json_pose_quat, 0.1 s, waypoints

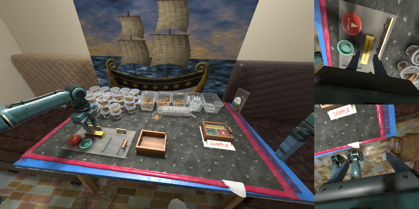R 327 -336 236, 0 0 -100, 0 -100 0, 110. L 480 420 71, 0 0 -100, 100 -1 0, 38. Base. Camera 117 13 497, 82 13 -55, 15 -99 0
{"right": {"position": [0.327, -0.336, 0.236], "rotation": [0.000, 1.000, 0.000, 0.000], "gripper": 0.110}, "left": {"position": [0.480, 0.420, 0.071], "rotation": [0.001, -0.712, -0.702, 0.001], "gripper": 0.038}, "base": [0.000, 0.000, 0.000]}

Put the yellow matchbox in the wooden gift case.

{"left": {"position": [0.480, 0.421, 0.043], "rotation": [0.000, -0.711, -0.704, 0.001]}, "base": [0.000, 0.001, 0.001]}
